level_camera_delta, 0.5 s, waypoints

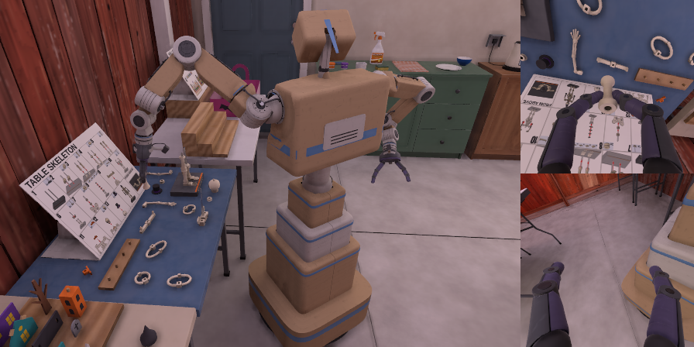R 574 827 1281, -16 51 -85, -91 26 32, 126, tips 0 -74 146, 0 74 147. L -435 676 1070, -17 99 -3, 18 0 -98, 9, tips 0 14 145, 0 -12 146. Base. Camera 881, 0 53 85, 100 1 0

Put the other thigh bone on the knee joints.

R500500500500500500500i500500500 L536463616501571501491t500489495i500518492 B500500500
